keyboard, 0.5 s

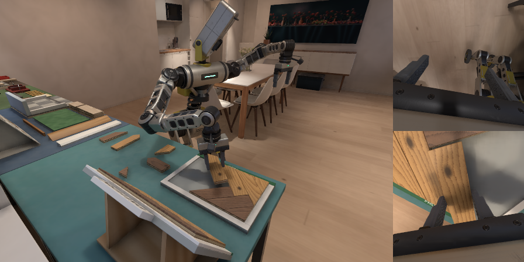R 70 470 660, 13 99 1, -98 13 -14, 49. L 503 280 1213, 0 100 0, -82 0 -57, 110. Base. Camera 531, 0 44 90, 100 1 0

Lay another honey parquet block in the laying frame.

R> d1 f19 s1 e1 x5
